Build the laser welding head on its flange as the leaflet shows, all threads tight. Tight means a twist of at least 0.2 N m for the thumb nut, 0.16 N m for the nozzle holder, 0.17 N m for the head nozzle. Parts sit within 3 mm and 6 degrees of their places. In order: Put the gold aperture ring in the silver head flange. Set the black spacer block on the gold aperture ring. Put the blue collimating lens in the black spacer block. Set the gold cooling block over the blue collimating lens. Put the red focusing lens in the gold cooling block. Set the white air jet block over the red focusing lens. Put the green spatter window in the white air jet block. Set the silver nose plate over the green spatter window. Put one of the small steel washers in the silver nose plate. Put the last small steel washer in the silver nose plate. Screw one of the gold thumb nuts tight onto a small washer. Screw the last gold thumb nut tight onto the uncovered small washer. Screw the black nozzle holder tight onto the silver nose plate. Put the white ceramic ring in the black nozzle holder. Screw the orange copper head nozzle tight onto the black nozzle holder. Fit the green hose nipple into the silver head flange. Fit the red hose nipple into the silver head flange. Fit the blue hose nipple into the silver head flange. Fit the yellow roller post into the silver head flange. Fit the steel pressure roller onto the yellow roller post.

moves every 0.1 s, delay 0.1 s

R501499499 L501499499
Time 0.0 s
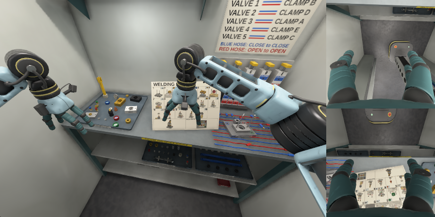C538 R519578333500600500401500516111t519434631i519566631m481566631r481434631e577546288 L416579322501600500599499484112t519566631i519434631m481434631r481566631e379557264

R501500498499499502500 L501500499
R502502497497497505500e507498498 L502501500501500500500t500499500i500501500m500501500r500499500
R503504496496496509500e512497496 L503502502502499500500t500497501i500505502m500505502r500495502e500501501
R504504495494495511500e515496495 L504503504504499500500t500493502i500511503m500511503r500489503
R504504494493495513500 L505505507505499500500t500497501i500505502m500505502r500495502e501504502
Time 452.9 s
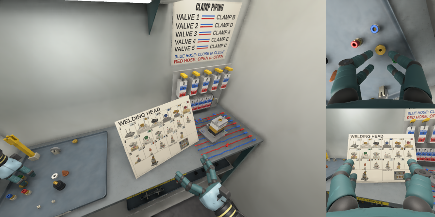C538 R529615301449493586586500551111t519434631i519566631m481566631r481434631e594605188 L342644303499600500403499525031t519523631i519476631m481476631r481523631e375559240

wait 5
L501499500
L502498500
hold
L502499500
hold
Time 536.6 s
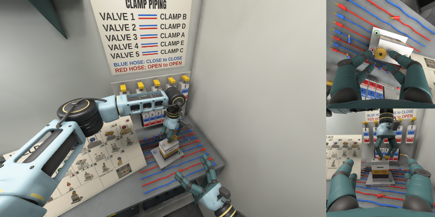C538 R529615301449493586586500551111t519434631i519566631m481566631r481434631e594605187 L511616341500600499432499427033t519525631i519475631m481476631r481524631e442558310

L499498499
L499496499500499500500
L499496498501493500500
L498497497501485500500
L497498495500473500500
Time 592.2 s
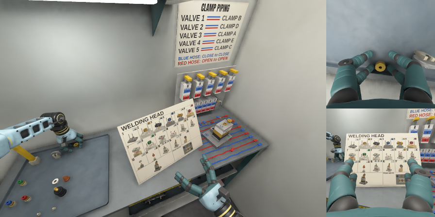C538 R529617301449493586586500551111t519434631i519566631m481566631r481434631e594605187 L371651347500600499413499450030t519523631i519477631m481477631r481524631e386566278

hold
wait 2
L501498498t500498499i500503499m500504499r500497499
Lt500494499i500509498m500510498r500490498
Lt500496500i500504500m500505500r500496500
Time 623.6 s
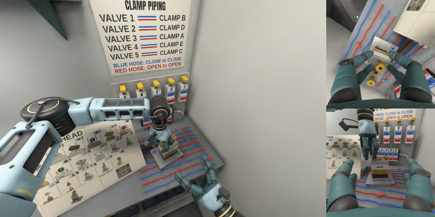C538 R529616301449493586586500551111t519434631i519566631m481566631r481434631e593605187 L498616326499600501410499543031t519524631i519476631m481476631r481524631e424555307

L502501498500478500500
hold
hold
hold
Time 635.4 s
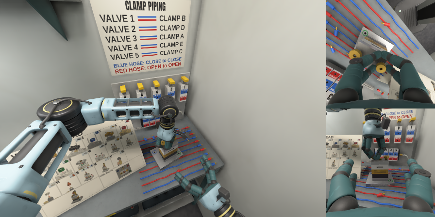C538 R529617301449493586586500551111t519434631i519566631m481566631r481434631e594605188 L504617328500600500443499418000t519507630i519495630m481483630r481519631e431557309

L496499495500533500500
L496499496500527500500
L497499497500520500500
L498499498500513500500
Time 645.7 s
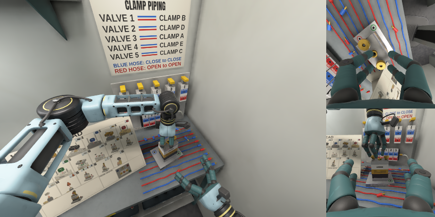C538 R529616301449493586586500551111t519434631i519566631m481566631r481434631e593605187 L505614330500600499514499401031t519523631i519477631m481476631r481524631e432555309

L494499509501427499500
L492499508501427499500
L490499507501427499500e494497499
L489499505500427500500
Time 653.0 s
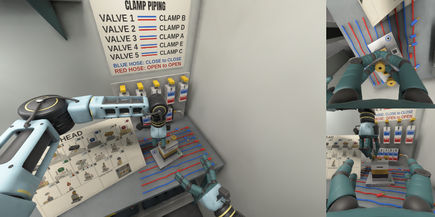C538 R529617301449493586586500551111t519434631i519566631m481566631r481434631e593605188 L496617331500600501508499600000t519506631i519495631m481481631r481517630e424554307

L501499506500543500500
L501499506500543500500
L502499506501543500500
L503499505501542500500
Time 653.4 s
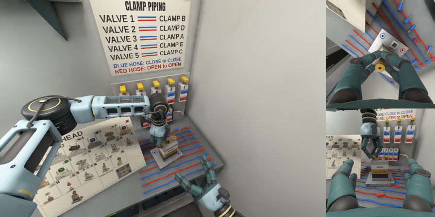C538 R529617301449493586586500551111t519434631i519566631m481566631r481434631e593605188 L497617333500600501552499585000t519506631i519495631m481480631r481517630e425554308

L504499505501542500500
L504499504500542500500
L505499504500543500500
L505499503500543500500
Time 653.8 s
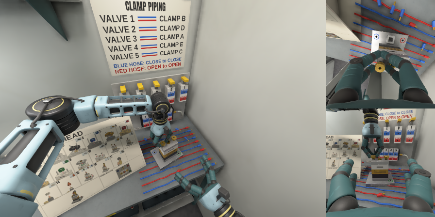C538 R529617301449493586586500551111t519434631i519566631m481566631r481434631e593605188 L498617334500600501584500554000t519506631i519495631m481480631r481517630e427555308

L506500503500543500500
L506500502500542500500
L506499501500542500500
L506499500500543499500
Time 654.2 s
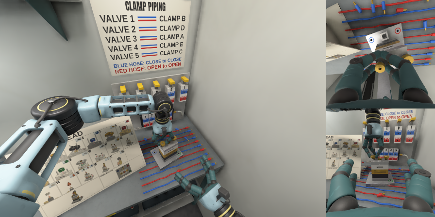C538 R529617301449493586586500551111t519434631i519566631m481566631r481434631e593605188 L501617335500600500600500505000t519506631i519495631m481481631r481517630e429555309

L506499499500543499500
L506499498500543499500
L506499498500543500500
L505499497500542500500
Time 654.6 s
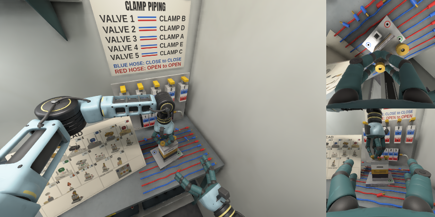C538 R529617301449493586586500551111t519434631i519566631m481566631r481434631e593605188 L502617334501600500594499465000t519506631i519495631m481481631r481517630e431556309

L505499496500543500500
L505499495500543500500
L504499494500543500500
L504499494500543500500
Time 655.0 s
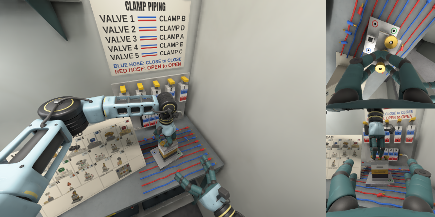C538 R529617301449493586586500551111t519434631i519566631m481566631r481434631e593605188 L504617333500600500564500423000t519506631i519495631m481481631r481518631e432556309

L503499494500543499500
L502499493500543499500
L502499493500542500500
L501499493500542500500
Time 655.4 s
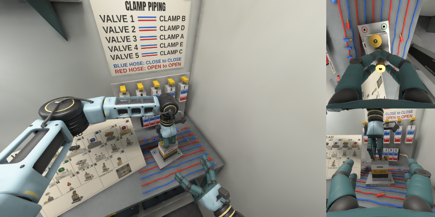C538 R529617301449493586586500551111t519434631i519566631m481566631r481434631e593605188 L505617331500600500528500404000t519506631i519495631m481482631r481518631e432556309

L501499493500543500500
L500499493500543500500
L499499493500543500500e498497500
L498499493500543500500
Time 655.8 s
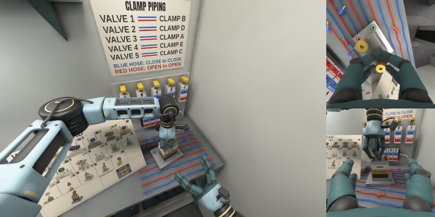C538 R529617301449493586586500551111t519434631i519566631m481566631r481434631e594605188 L505617329500600500482500402000t519506631i519495631m481482631r481518631e432556309

L497499494500543500500
L497499494500543500500
L496499494500542500500
L496500495500539500500
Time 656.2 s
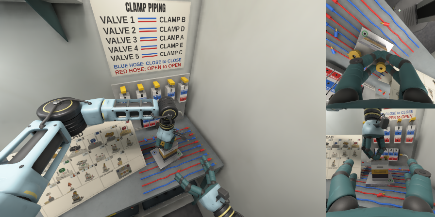C538 R529618301449493586586500551111t519434631i519566631m481566631r481434631e593605188 L504618328500600500440500420000t519506631i519495631m481482630r481519631e430557309

L496500496500534500500
L496500497500527501500
L497500497500520501500
L498500498500513500500
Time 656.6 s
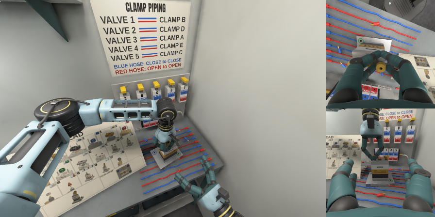C538 R529618301449493586586500551111t519434631i519566631m481566631r481434631e593605188 L503618327499600500417499445000t519506631i519495631m481482630r481519631e429557309

hold
hold
hold
hold
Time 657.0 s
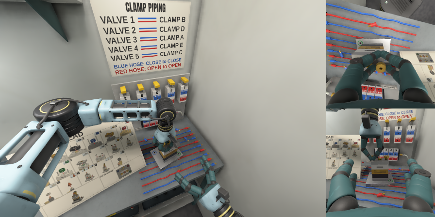C538 R529618301449493586586500551111t519434631i519566631m481566631r481434631e593605188 L503618326499600500415499448000t519506631i519495631m481482630r481519631e429557309

hold
L500498500t500497497i500507495m500508497r500490496
L500496500t500509500i500493499m500500499r500498499
L500494500500499500500t500517500i500483500m500495500r500504500
L501492500500492500500t500516501i500482501m500494501r500505500
L502492500500484500500
L503495501500472500500
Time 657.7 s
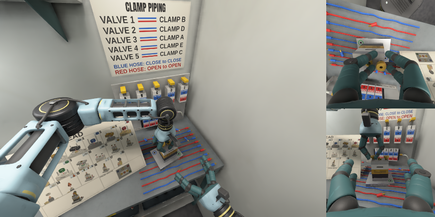C538 R529618301449493586586500551111t519434631i519566631m481566631r481434631e593605188 L503617327500600500417499445025t519522631i519480631m481478631r481523631e429556308

L503497503500462500500m500499500
L503498506500449500500
L503499508500439500500
L503499510500432500500r500499500e507497501
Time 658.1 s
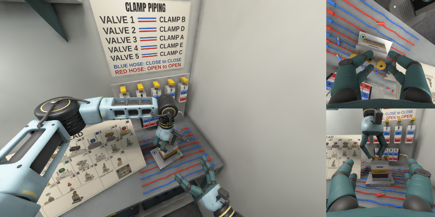C538 R529618301449493586586500551111t519434631i519566631m481566631r481434631e593605188 L504616328500600499447499415031t519524631i519476631m481476631r481524631e431556309

L502500510501428500500
L499500511501427500500
L497499510501427500500
L494499510501427499500
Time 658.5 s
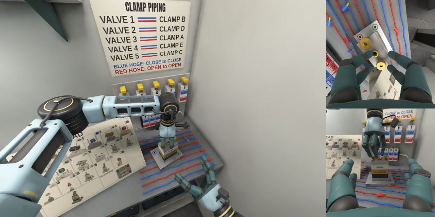C538 R529618301449493586586500551111t519434631i519566631m481566631r481434631e593605187 L505615331500600499521499402031t519524631i519476631m481476631r481524631e432555309

L492499508501427499500
L490499507501426500500
L489500505500426500500e494497499
Re500503500 L489500503500426500500
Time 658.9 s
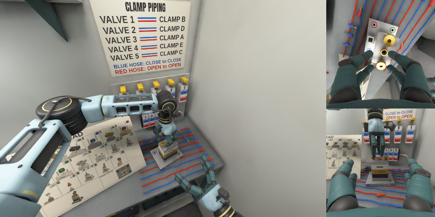C538 R529618301449493586586500551111t519434631i519566631m481566631r481434631e593605187 L502615334501600500589499455031t519524631i519476631m481476631r481523631e430555309

L488500501500427500500e491496498
L488500499501427500500
L489499496501427500500
L489500494500427500500
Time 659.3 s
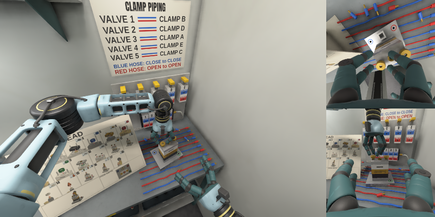C538 R529618301449493586586500551111t519434631i519566631m481566631r481434631e593605187 L499615334501600501598499522031t519524631i519476631m481476631r481523631e427554308

L490499492500427500500
L491499491500427500500
L493499490500426500500
L496499489500426500500e494496498
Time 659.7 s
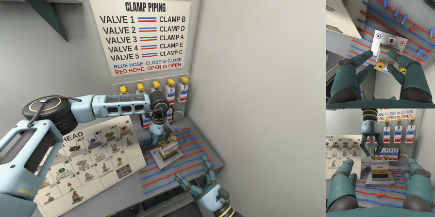C538 R529618301449493586586500551111t519434631i519566631m481566631r481434631e593605187 L496615332500600502544499590031t519524631i519476631m481476631r481523631e424554307

L498500488500426500500
L500501488500427500500
L502503488500427500500
L504504489500427500500
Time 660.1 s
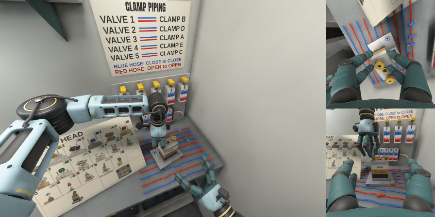C538 R529618301449493586586500551111t519434631i519566631m481566631r481434631e593605188 L496616329499600501467498594031t519524631i519476631m481476631r481523631e423553307

L506505490500428499500
L507505492500434499500e506499501
Re500503500 L507504493500442499500
L506503495500454500500e506499502
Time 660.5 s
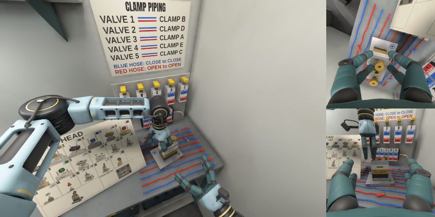C538 R529616301449493586586500551111t519434631i519566631m481566631r481434631e593605187 L498616327499600501412499548031t519524631i519476631m481476631r481523631e424552307

Re500498501 L505500496500465500500
L503501497500478500500e503502501
hold
hold
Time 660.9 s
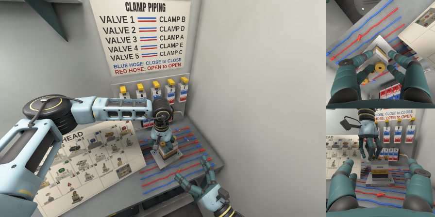C538 R529617301449493586586500551111t519434631i519566631m481566631r481434631e593605187 L499617326498600500402498519031t519524631i519476631m481476631r481523631e426553308

hold
hold
hold
Lt500495500i500505500m500505500r500496500
hold
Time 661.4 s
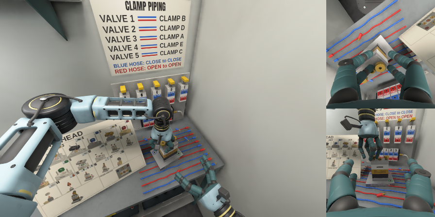C538 R529617301449493586586500551111t519434631i519566631m481566631r481434631e593605187 L499617326499600500402499518027t519521631i519478631m481478631r481522631e426553308

L500500499t500495500i500505500m500505500r500496500
Lt500495500i500505500m500505500r500496500
Lt500495500i500505500m500500499r500496500
Lt500495500i500505500m500499500r500501500
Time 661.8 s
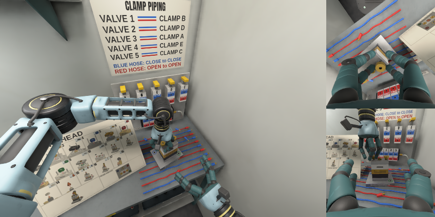C538 R529617301449493586586500551111t519434631i519566631m481566631r481434631e593605187 L499617326499600500402499518017t519516631i519483631m481480631r481520631e426553308

Lt500495500i500505500r500501500
Lt500495500i500505500
Lt500495500i500505500
Lt500495500i500505500
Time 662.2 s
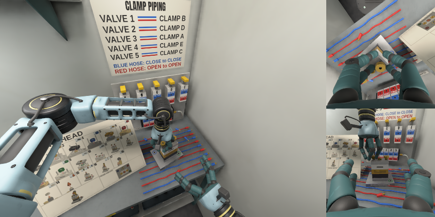C538 R529617301449493586586500551111t519434631i519566631m481566631r481434631e593605187 L499617326499600500402499518005t519510631i519489631m481479631r481520631e426553308

Lt500495500i500505500
Lt500496500i500505500
Lt500498499i500503499m500504499r500496499
Lt500495497i500508496m500510497r500490497
Lt500498500i500504499m500506500r500495500
Lt500497499i500505498m500504499r500497499
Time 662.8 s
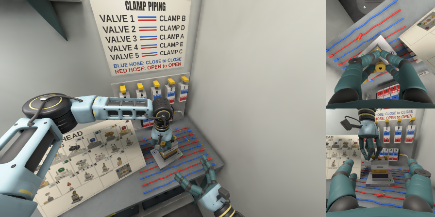C538 R529617301449493586586500551111t519434631i519566631m481566631r481434631e593605187 L499617326499600500402499518000t519505631i519494631m481482631r481518631e426553308

Lt500494498i500510496m500509497r500491497
Lt500490495i500516492m500515494r500485494
hold
Lr500486495
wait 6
L498499499500504500500
L498499499500509500500
L497499499500516500500
L496500500500523500500
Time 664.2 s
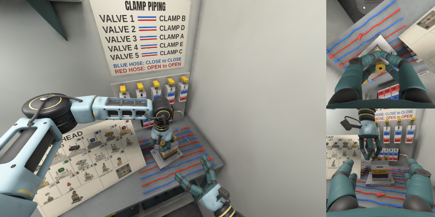C538 R529617301449493586586500551111t519434631i519566631m481566631r481434631e593605187 L499617326499600500403499523000t519505631i519494631m481482631r481518631e425553308

L495500501500530500500
L494499502500536500500
L494499503500540500500
L494499504500542500500
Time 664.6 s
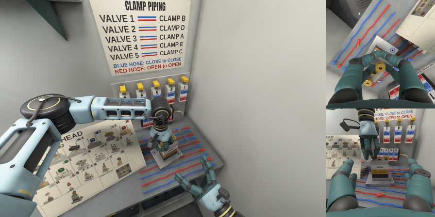C538 R529617301449493586586500551111t519434631i519566631m481566631r481434631e593605187 L498617327499600500418499558000t519505631i519494631m481482631r481518631e424553307

L494499505500542500500
L495499505500542500500
L495500506500542500500
L496500506500543500500
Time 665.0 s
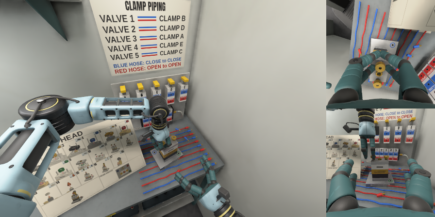C538 R529617301449493586586500551111t519434631i519566631m481566631r481434631e593605187 L497617328499600500447499585000t519505631i519494631m481481631r481518631e423554307

L497499506500543500500
L498499506501543500500
L498499506501542500500e502497500
Re500500500 L499499506501542500500
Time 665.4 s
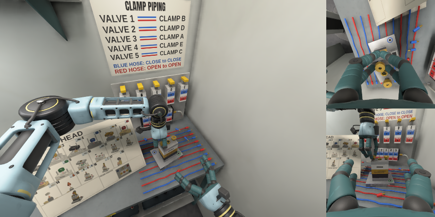C538 R529617301449493586586500551111t519434631i519566631m481566631r481434631e593605188 L496617330499600501491499600000t519505631i519494631m481481631r481517631e423554307

L500499507500542500500
L501499507500543500500
L502499506500543500500
L502499505500543500500
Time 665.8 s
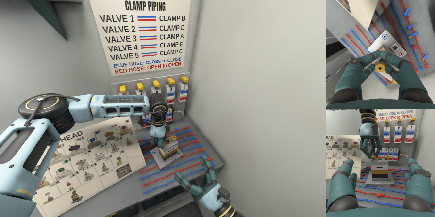C538 R529617301449493586586500551111t519434631i519566631m481566631r481434631e593605188 L496617332500600501536499593000t519505631i519494631m481481631r481517631e425553308

L503499505500543500500
L504499504501542500500
L504499504501542500500
L505499503501542500500
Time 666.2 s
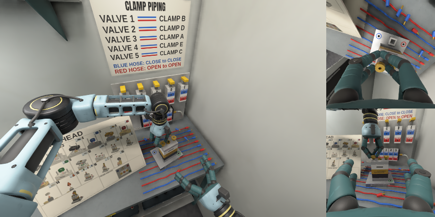C538 R529617301449493586586500551111t519434631i519566631m481566631r481434631e593605187 L498617333500600501574500567000t519505631i519494631m481481631r481517631e426553308

L505499503500543500500
L505499502500543500500
L505499502500543499500
L506499501500543499500
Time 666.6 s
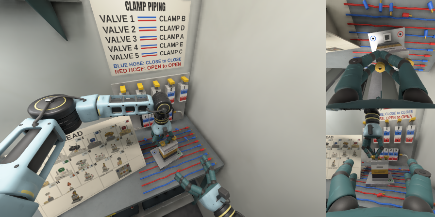C538 R529617301449493586586500551111t519434631i519566631m481566631r481434631e593605188 L499617334500600501596500527000t519505631i519494631m481481631r481517631e428554309

L506500500500543500500
L506500500500543500500
L506500499500543500500
L505500498500542500500
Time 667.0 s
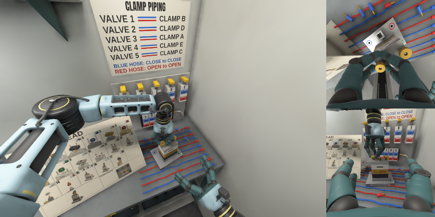C538 R529617301449493586586500551111t519434631i519566631m481566631r481434631e593605188 L501617334500600500598500481000t519505631i519494631m481481631r481518631e430555309

L505500497500542500500
L505499496500543500500
L505499496500543500500
L505499495500543500500
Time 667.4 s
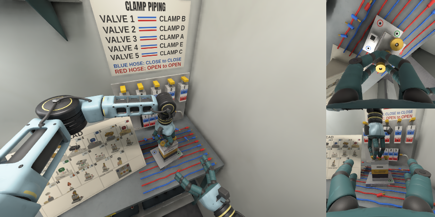C538 R529617301449493586586500551111t519434631i519566631m481566631r481434631e593605188 L503617333500600500576500435000t519504630i519495631m481484630r481517630e431555309

L504499493500543500500
L503499492500543500500
L503499492500543500500
L502499492499543500500
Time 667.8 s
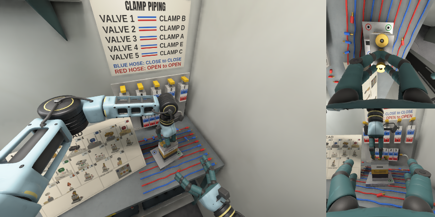C538 R529617301449493586586500551111t519434631i519566631m481566631r481434631e593605187 L504617332500600500539500408000t519503630i519496630m481485630r481516630e432555309

L501499492499543500500
L500499493499542500500
L499499493500542500500
L498499493500542500500
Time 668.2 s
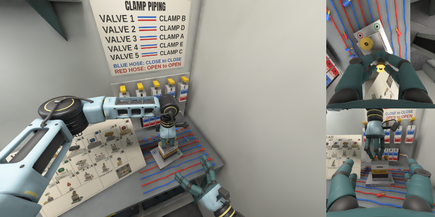C538 R529617301449493586586500551111t519434631i519566631m481566631r481434631e593605187 L505617330500600499499499400000t519503630i519496630m481485630r481516630e432556309

L498499493500543500500
L497499494500543500500
L496499494500543500500e497497499
Re500501501 L496499494500542500500
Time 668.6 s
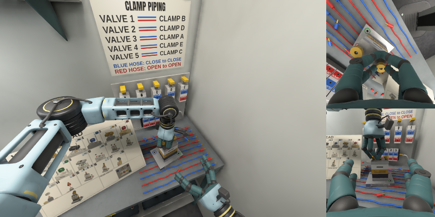C538 R529617301449493586586500551111t519434631i519566631m481566631r481434631e593605188 L504617328500600500450500414000t519503630i519496630m481486630r481516630e431555309

L495499495500538500500
L495499496500533500500
L495499497500527500500
L496499498500520501500
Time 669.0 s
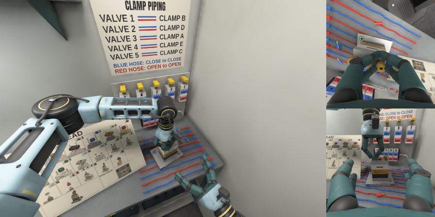C538 R529617301449493586586500551111t519434631i519566631m481566631r481434631e593605188 L503617327500600500423500436000t519503630i519496630m481486630r481516630e429554309

L497499498500513501500
L498499499
hold
hold
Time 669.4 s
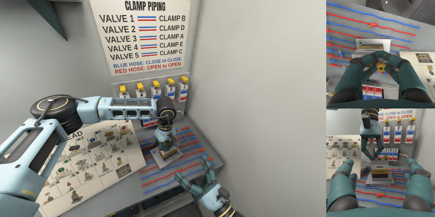C538 R529617301449493586586500551111t519434631i519566631m481566631r481434631e593605187 L502617326499600500415499448000t519503630i519496630m481486630r481516630e429554309

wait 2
Lt500499498i500506496m500506498r500493497
Lt500511501i500492500m500497501r500501500
Lt500519501i500482501m500492501r500507501
Lt500518501i500481501m500491501r500508501
